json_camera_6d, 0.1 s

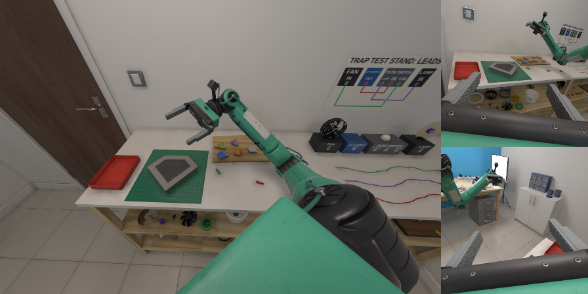R -130 -60 466, -76 52 -39, -64 -70 31, 110. L -500 291 153, 46 -53 72, 89 29 -35, 110. Base. Head -37 41. Camera 1454, 0 -75 -66
{"right": {"position": [-0.130, -0.060, 0.466], "rotation": [0.111, -0.489, -0.865, -0.643, -0.699, 0.312], "gripper": 0.110}, "left": {"position": [-0.500, 0.291, 0.153], "rotation": [0.020, -0.798, -0.602, 0.889, 0.289, -0.354], "gripper": 0.110}, "base": [0.000, 0.000, 0.000], "head": [-0.653, 0.714]}

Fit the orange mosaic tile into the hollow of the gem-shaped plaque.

{"right": {"position": [-0.129, -0.059, 0.480], "rotation": [-0.059, -0.472, -0.879, -0.647, -0.653, 0.394], "gripper": 0.110}, "left": {"position": [-0.500, 0.291, 0.153], "rotation": [0.021, -0.798, -0.603, 0.889, 0.290, -0.354], "gripper": 0.110}, "base": [0.000, 0.000, 0.001], "head": [-0.653, 0.714]}
